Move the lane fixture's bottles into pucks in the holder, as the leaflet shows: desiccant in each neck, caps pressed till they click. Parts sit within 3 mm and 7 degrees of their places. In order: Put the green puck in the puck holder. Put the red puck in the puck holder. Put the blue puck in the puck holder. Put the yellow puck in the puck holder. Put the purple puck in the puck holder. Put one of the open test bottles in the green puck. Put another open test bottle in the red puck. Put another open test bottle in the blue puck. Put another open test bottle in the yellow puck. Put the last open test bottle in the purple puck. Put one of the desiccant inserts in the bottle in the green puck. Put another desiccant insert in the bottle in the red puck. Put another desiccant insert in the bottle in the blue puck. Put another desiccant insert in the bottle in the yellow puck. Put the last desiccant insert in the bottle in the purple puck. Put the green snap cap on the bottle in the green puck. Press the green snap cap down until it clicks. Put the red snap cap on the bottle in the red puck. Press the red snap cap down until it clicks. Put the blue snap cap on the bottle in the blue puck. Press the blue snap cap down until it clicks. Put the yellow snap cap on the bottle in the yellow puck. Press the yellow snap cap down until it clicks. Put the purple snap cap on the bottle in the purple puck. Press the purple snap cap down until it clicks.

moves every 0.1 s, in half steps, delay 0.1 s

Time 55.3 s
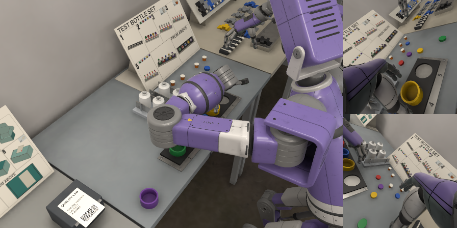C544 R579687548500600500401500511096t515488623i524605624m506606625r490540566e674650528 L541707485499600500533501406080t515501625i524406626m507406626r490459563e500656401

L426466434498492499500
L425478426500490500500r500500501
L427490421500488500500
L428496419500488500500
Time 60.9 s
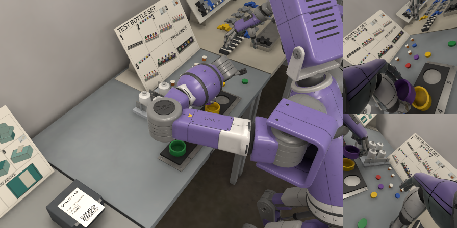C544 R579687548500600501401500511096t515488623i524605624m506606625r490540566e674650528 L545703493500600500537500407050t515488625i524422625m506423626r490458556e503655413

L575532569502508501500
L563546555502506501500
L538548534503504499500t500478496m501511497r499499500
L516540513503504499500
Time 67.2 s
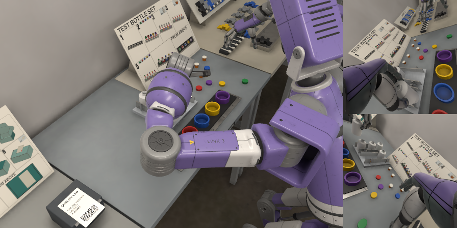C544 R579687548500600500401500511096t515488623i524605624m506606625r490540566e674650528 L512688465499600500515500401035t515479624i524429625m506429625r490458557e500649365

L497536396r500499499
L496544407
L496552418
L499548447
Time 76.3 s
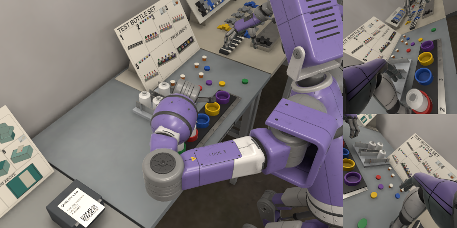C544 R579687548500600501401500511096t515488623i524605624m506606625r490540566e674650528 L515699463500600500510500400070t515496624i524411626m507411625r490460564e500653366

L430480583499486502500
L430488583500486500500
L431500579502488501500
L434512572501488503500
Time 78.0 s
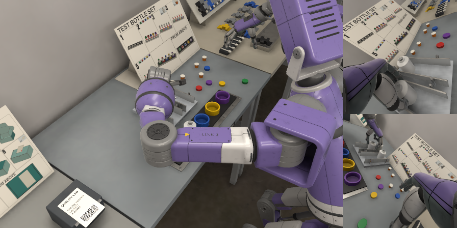C544 R579687548500600500401500511096t515488623i524605624m506606625r490540566e674650528 L494710488500600500523500403039t515481625i524427626m506428626r490460566e498658389

L500500500t501491498i499504498m500504498r500500498
L500490500t502484496i499508498m500508497r500500497
L500474500t502481496i499509498m500509497r500500497
L501450498t501481496i499511499m500510498r500500497
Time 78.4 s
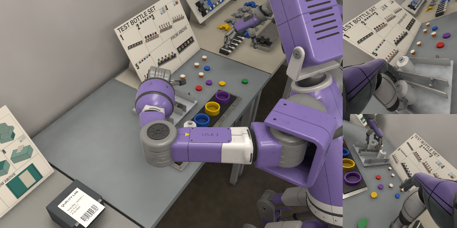C544 R579687548500600500401500511096t515488623i524605624m506606625r490540566e674650528 L494708488500600500523500403037t515479624i524427625m506428625r490460564e498657389

L508434497i499511498r500500497
L531436489r500500497
L558450477t502481496r500500497
L581474467
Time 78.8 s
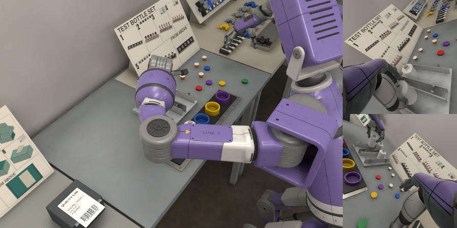C544 R579687548500600500401500511096t515488623i524605624m506606625r490540566e674650528 L498696486500600500523500403035t515479624i524428625m507429625r490460560e498651387

L596492463r500499498
L603506462e500492485
L602514461e501496494
L597524461r500499499e500506500
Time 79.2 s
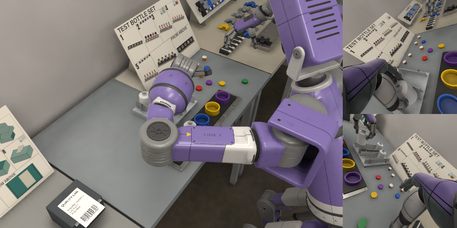C544 R579687548500600500401500511096t515488623i524605624m506606625r490540566e674650528 L518695478500600500524500403035t515479624i524428625m507429625r490459558e498650383

L587530465e501514509
L557532479e502516512
L528530490r500499499e502516510
L511520496
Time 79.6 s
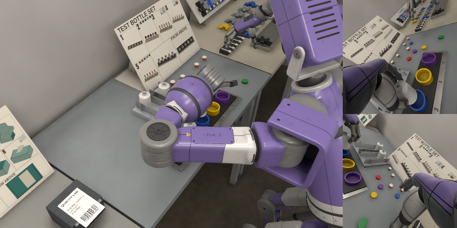C544 R579687548500600500401500511096t515488623i524605624m506606625r490540566e674650528 L534701472500600500523500403035t515479624i524428625m507429625r490458557e498653385

hold
L500500500
L500498500500498500500
hold
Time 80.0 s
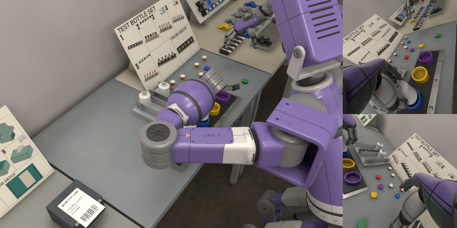C544 R579687548500600500401500511096t515488623i524605624m506606625r490540566e674650528 L535702472500600500524500403035t515479624i524428625m507429625r490457556e498654385

L500500500
L500502500
L497508501
L496518500
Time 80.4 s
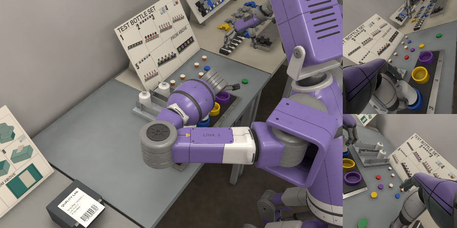C544 R579687548500600500401500511096t515488623i524605624m506606625r490540566e674650528 L534703472500600500524500403035t515479624i524428625m507429625r490457556e498654385

L496530500
L498538499
L500534500
L500524500
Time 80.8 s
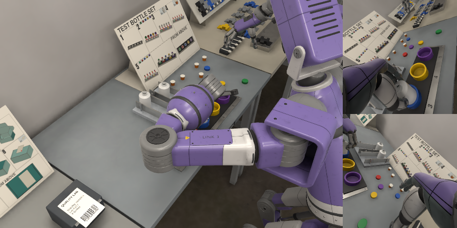C544 R579687548500600500401500511096t515488623i524605624m506606625r490540566e674650528 L534710472500600500524500403035t515479624i524428625m507429625r490457556e498658384

hold
L500502500t503481496i498509498m499509497
hold
hold
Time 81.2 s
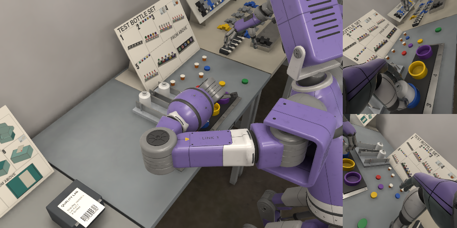C544 R579687548500600500401500511096t515488623i524605624m506606625r490540566e674650528 L534711472500600500524500403035t516479624i523428625m506430625r490457556e498659384

Lt501490498i500505499m500504498
L500498500t499500500i501500500m501500500
Lt499501500i500499500m501499500
Lt500501500i500499500m500499500
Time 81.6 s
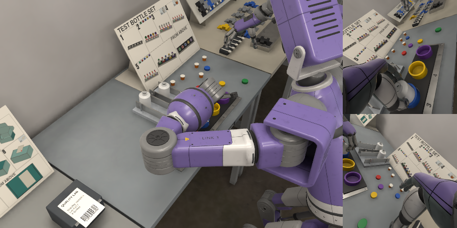C544 R579687548500600500401500511096t515488623i524605624m506606625r490540566e674650528 L534711472500600500524500403039t515481624i524427625m507428625r490457556e498659384

Lt500501500i500498500m500498500
L500498500t500502500i500498500m500497500
L499486502t500508500i500492500m500490500r500501504
L496470505t500513500i500487500m500486500r500502506
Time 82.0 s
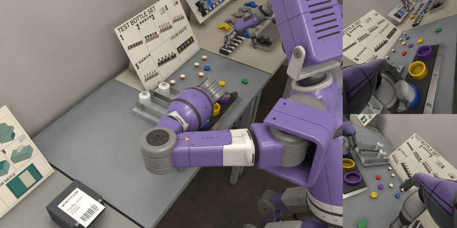C544 R579687548500600500401500511096t515488623i524605624m506606625r490540566e674650528 L534710472500600500524500403046t515485624i524423625m507423625r490458557e498658384

L482450521i500488500m500487500r500502507
L466438538m500493500r500501505
L448444556r500500504
L439462567r500500502
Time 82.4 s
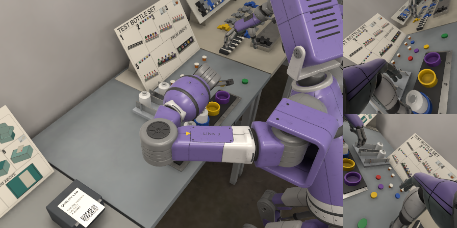C544 R579687548500600501401500511096t515488623i524605624m506606625r490540566e674650528 L527699479500600500524500403069t515495624i524411625m507411625r490460565e498652388

L431476575e504482545
L428486578r500500501
L425494579
L428500576
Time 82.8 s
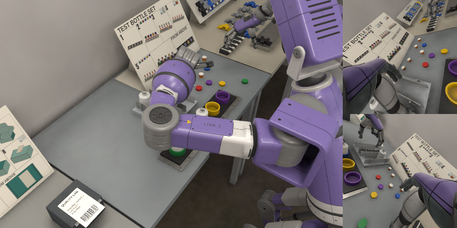C544 R579687548500600501401500511096t515488623i524605624m506606625r490540566e674650528 L512695496501600499524499403069t515496624i524411625m507411625r490459566e499650399

L434510574
L439522565501502503500
L460530542
L481530520
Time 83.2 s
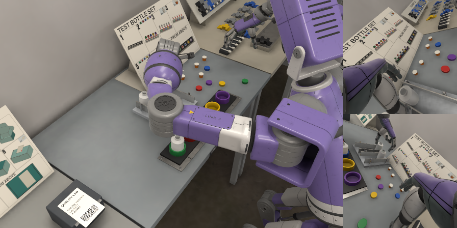C544 R579687548500600500401500511096t515488623i524605624m506606625r490540566e674650528 L500699509500600499523499403069t515496624i524411625m507411625r490459566e503653411

L493518506
hold
hold
L500502500
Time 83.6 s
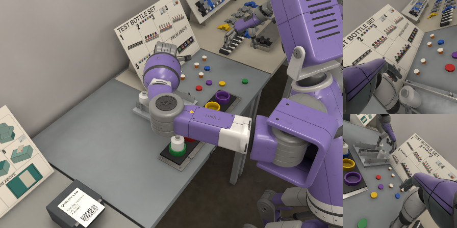C544 R579687548500600500401500511096t515488623i524605624m506606625r490540566e674650528 L499701510500600500523500403069t515496624i524411625m507411625r490459566e503654411

hold
hold
L500524500t500494500i500506500m500506500
L502546501t500488500i500511500m500511500
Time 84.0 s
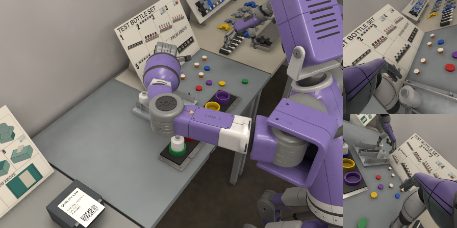C544 R579687548500600500401500511096t515488623i524605624m506606625r490540566e674650528 L499703510500600500523500403067t515494624i524412625m507412625r490459566e503655411

L500544500t500488500i500512500m500512500
L500530500t500489500i500512500m500512500
Lt500490500i500511500m500511500
L500504500t500491500i500505500m500505500
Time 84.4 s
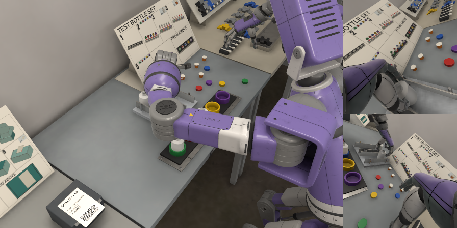C544 R579687548500600500401500511096t515488623i524605624m506606625r490540566e674650528 L499710510500600500523500403039t515482625i524427626m507427626r490459566e503658411

Lt500498499i499501499m500501499
L500500500t501490498i499504499m500504498r500500498
L500490500t501483496i499508498m499509497r500500497
L500474500t501482496i499509498r500500497
